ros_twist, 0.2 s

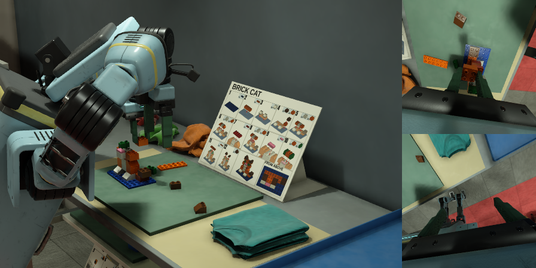R 317 -294 1139, 0 0 -100, 0 -100 0, 110. L 436 237 951, 1 0 -100, -99 -12 -1, 31. Base. Camera -134 -1663 1613, 36 88 -31, 92 -38 -1

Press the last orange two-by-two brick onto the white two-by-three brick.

right_twist: {linear: {x: 0.000, y: 0.000, z: 0.000}, angular: {x: 0.00, y: 0.00, z: 0.00}}
right_gripper: {position: 0.110}
left_twist: {linear: {x: -0.106, y: 0.123, z: -0.009}, angular: {x: 0.00, y: 0.00, z: 0.17}}
left_gripper: {position: 0.000}
cmd_vel: {linear: {x: 0.000, y: 0.000}, angular: {z: 0.00}}
